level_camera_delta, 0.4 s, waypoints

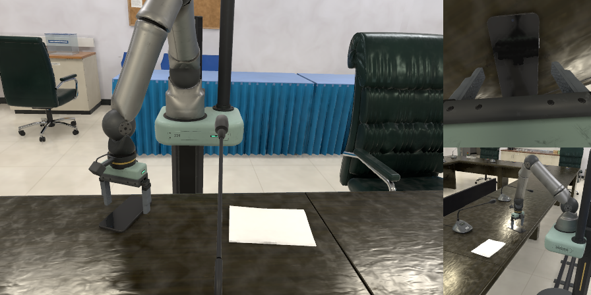R -236 458 695, 0 100 0, -96 0 29, 107. Camera 1239, 1 38 93, 100 -4 0

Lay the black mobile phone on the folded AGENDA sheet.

R501519500500500500500
